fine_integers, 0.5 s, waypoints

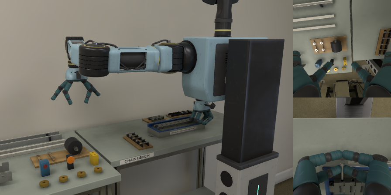R 291 -142 29, -10 0 -100, -1 100 0, 0, tips 19 -6 108, 19 7 108, -19 8 109, -19 -8 109. L 371 474 221, 0 0 -100, -11 -99 0, 112, tips 19 92 115, 19 -91 115, -19 -32 131, -19 31 132. Base. Camera -739 828 483, 83 -51 -22, -52 -85 1
29066,-14175,2858,108,-30461,30,0,1858,-633,10833,1857,685,10811,-1857,825,10896,-1857,-828,10899,37136,47407,22117,-31364,1654,59,11170,1857,9229,11474,1857,-9140,11519,-1857,-3228,13115,-1857,3120,13154,0,0,0

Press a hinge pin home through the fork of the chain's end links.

29517,-14119,2989,105,-29904,5,0,1857,-524,10760,1857,541,10737,-1857,502,10732,-1857,-471,10700,37179,47412,22097,-31367,1655,63,11170,1857,9204,11465,1857,-9145,11493,-1857,-3243,13112,-1857,3126,13148,-3,-4,2
